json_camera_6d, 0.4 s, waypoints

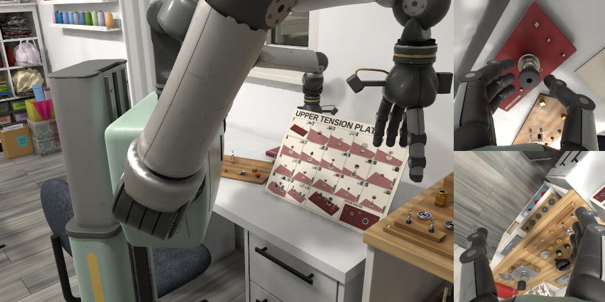R 289 3 674, 4 93 35, 11 -35 93, 126, tips 0 -75 145, 23 74 147, 0 74 147, -23 74 147. L 323 -42 1577, 4 94 35, -23 35 -91, 44, tips 0 31 145, 23 -30 146, 0 -30 146, -23 -30 146. Base. Camera 629, -4 -93 -35
{"right": {"position": [0.289, 0.003, 0.674], "rotation": [-0.993, -0.007, 0.120, 0.114, -0.355, 0.928], "gripper": 0.126, "thumb": [0.000, -0.075, 0.145], "index": [0.023, 0.074, 0.147], "middle": [0.000, 0.074, 0.147], "ring": [-0.023, 0.074, 0.147]}, "left": {"position": [0.323, -0.042, 1.577], "rotation": [0.972, 0.048, -0.228, -0.230, 0.349, -0.908], "gripper": 0.044, "thumb": [0.000, 0.031, 0.145], "index": [0.023, -0.030, 0.146], "middle": [0.000, -0.030, 0.146], "ring": [-0.023, -0.030, 0.146]}, "base": [0.000, 0.000, 0.000]}

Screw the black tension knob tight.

{"right": {"position": [0.289, 0.003, 0.674], "rotation": [-0.993, -0.006, 0.120, 0.114, -0.355, 0.928], "gripper": 0.126, "thumb": [0.000, -0.075, 0.145], "index": [0.023, 0.074, 0.147], "middle": [0.000, 0.074, 0.147], "ring": [-0.023, 0.074, 0.147]}, "left": {"position": [0.323, -0.042, 1.577], "rotation": [0.973, 0.049, -0.226, -0.229, 0.349, -0.909], "gripper": 0.028, "thumb": [0.000, 0.022, 0.145], "index": [0.023, -0.021, 0.146], "middle": [0.000, -0.022, 0.146], "ring": [-0.023, -0.022, 0.146]}, "base": [0.000, 0.000, 0.000]}
